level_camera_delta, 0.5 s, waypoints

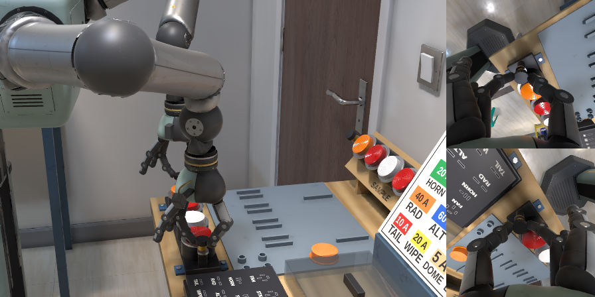R -37 572 987, 0 100 0, -94 0 35, 20, tips 0 -21 145, 23 80 145, 0 16 147, -23 78 145. L -100 568 1286, 0 100 0, 93 1 -38, 19, tips 0 20 145, 23 -83 143, 0 -17 146, -23 -83 143. Base. Camera 646, 0 37 93, 100 -1 0

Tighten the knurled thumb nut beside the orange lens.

R500500501500630500485t500510497i500499500m500487495r500500500 L501499499499631500486t500490497i500504502m500513495r500504502 B500500500
